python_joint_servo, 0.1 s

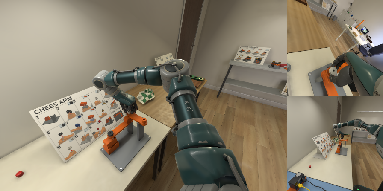R joints 113 45 -121 82 100 -115 167, 513 -334 960, 0 0 -100, -73 -68 0, 22, tips 16 27 124, 24 66 125, 6 64 125, -10 43 56, -22 42 51. Torso joints 625. Base. Head -44 33. Camera 118 -66 1367, 60 -58 -54, -70 -72 0
arm.servo_j([1.974, 0.786, -2.116, 1.432, 1.750, -2.002, 2.912])
arm.gripper.move(0.022)
arm.move_thumb(0.016, 0.027, 0.124)
arm.move_index(0.024, 0.066, 0.125)
arm.move_middle(0.006, 0.064, 0.125)
arm.move_ring(-0.010, 0.043, 0.056)
arm.move_little(-0.022, 0.042, 0.051)
torso.move(0.625)
base.move(0.000, 0.000, 0.000)
head.move(-0.769, 0.570)

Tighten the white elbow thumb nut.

arm.servo_j([1.990, 0.793, -2.128, 1.472, 1.713, -1.985, 2.847])
arm.gripper.move(0.023)
arm.move_thumb(0.016, 0.026, 0.124)
arm.move_index(0.024, 0.067, 0.125)
arm.move_middle(0.007, 0.064, 0.125)
head.move(-0.768, 0.570)
